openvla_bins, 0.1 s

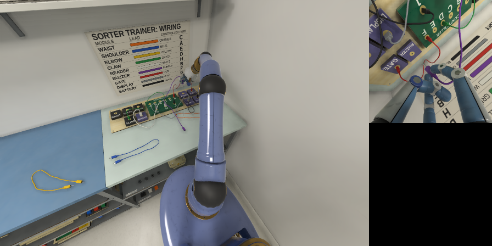R -10 -296 881, -49 19 85, -61 -77 -18, 18, tips 0 28 102, 11 2 144, -12 1 144. Base. Camera 654, 0 -64 -77

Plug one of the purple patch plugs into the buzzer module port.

129 127 140 135 129 140 5 128 128 128 128 128 128 128 128 128 128 128 128
